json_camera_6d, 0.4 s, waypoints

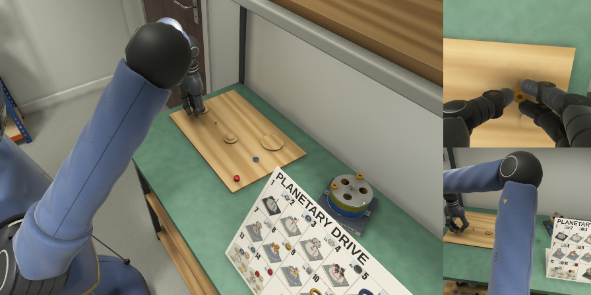R -104 -138 1256, 2 70 71, -54 -59 60, 6, tips 0 -15 176, 15 13 178, -15 13 177. Base. Camera 844, -2 -71 -71
{"arm": {"position": [-0.104, -0.138, 1.256], "rotation": [-0.842, 0.395, -0.367, -0.539, -0.594, 0.598], "gripper": 0.006, "thumb": [0.000, -0.015, 0.176], "index": [0.015, 0.013, 0.178], "middle": [-0.015, 0.013, 0.177]}, "base": [0.000, 0.000, 0.000]}

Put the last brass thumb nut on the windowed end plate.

{"arm": {"position": [-0.052, -0.116, 1.211], "rotation": [-0.633, 0.562, -0.532, -0.774, -0.439, 0.456], "gripper": 0.000, "thumb": [0.000, -0.005, 0.172], "index": [0.015, 0.004, 0.174], "middle": [-0.015, 0.005, 0.174]}, "base": [0.000, 0.000, 0.000]}
